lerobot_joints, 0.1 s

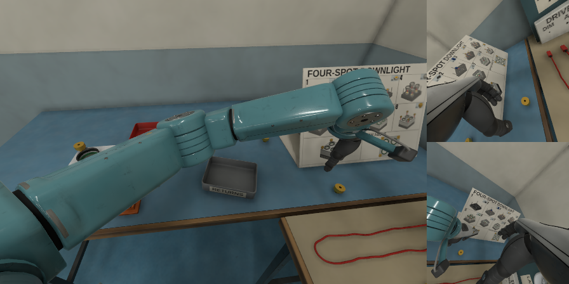R joints 134 41 -78 101 86 -98 59, 538 -181 332, 0 0 -100, 100 -1 0, 96, tips 15 -12 123, 21 106 124, 4 106 125. L joints 92 -3 -66 76 43 -86 47, 603 -92 115, -1 1 -100, -94 35 1, 46, tips 15 -17 124, 21 -77 126, 4 -77 125. Torso joints 179. Base. Camera 201 39 438, 67 35 -66, 46 -89 0
{"right_j1.pos": 133.9, "right_j2.pos": 41.0, "right_j3.pos": -78.5, "right_j4.pos": 100.9, "right_j5.pos": 85.6, "right_j6.pos": -97.8, "right_j7.pos": 59.5, "right_grip.pos": 100, "right_thumb_x.pos": 15.0, "right_thumb_y.pos": -11.9, "right_thumb_z.pos": 123.1, "right_index_x.pos": 21.2, "right_index_y.pos": 105.6, "right_index_z.pos": 124.2, "right_middle_x.pos": 4.1, "right_middle_y.pos": 106.2, "right_middle_z.pos": 125.3, "left_j1.pos": 92.4, "left_j2.pos": -2.6, "left_j3.pos": -65.7, "left_j4.pos": 75.6, "left_j5.pos": 43.2, "left_j6.pos": -86.3, "left_j7.pos": 47.1, "left_grip.pos": 47, "left_thumb_x.pos": 15.1, "left_thumb_y.pos": -16.7, "left_thumb_z.pos": 124.4, "left_index_x.pos": 21.4, "left_index_y.pos": -77.2, "left_index_z.pos": 125.6, "left_middle_x.pos": 4.0, "left_middle_y.pos": -77.2, "left_middle_z.pos": 125.3, "t1.pos": 178.6, "forward.pos": 0.0, "left.pos": 0.0, "turn_left.pos": 0.0}

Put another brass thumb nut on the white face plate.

{"right_j1.pos": 133.7, "right_j2.pos": 41.0, "right_j3.pos": -78.6, "right_j4.pos": 101.0, "right_j5.pos": 85.5, "right_j6.pos": -97.7, "right_j7.pos": 59.5, "right_grip.pos": 100, "right_thumb_x.pos": 15.0, "right_thumb_y.pos": -11.9, "right_thumb_z.pos": 123.1, "right_index_x.pos": 21.2, "right_index_y.pos": 105.6, "right_index_z.pos": 124.3, "right_middle_x.pos": 4.0, "right_middle_y.pos": 106.1, "right_middle_z.pos": 125.3, "left_j1.pos": 95.4, "left_j2.pos": -8.1, "left_j3.pos": -75.1, "left_j4.pos": 65.2, "left_j5.pos": 46.8, "left_j6.pos": -76.6, "left_j7.pos": 50.7, "left_grip.pos": 48, "left_thumb_x.pos": 15.5, "left_thumb_y.pos": -17.2, "left_thumb_z.pos": 124.5, "left_index_x.pos": 21.4, "left_index_y.pos": -77.3, "left_index_z.pos": 125.6, "left_middle_x.pos": 4.1, "left_middle_y.pos": -77.2, "left_middle_z.pos": 125.2, "t1.pos": 179.2, "forward.pos": 0.0, "left.pos": 0.1, "turn_left.pos": 0.0}
